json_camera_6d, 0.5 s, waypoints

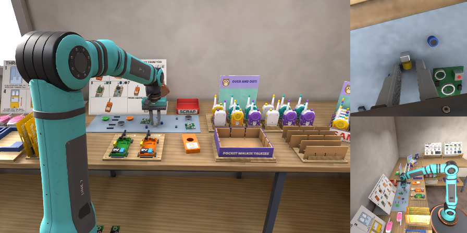R -95 27 1110, 2 90 43, -100 0 4, 22. Base. Camera 523, -2 -90 -43
{"arm": {"position": [-0.095, 0.027, 1.110], "rotation": [-0.040, 0.433, -0.901, -0.999, -0.004, 0.043], "gripper": 0.022}, "base": [0.000, 0.000, 0.000]}

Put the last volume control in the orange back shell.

{"arm": {"position": [-0.095, 0.028, 1.110], "rotation": [-0.039, 0.433, -0.900, -0.999, -0.003, 0.042], "gripper": 0.007}, "base": [0.000, 0.000, 0.000]}
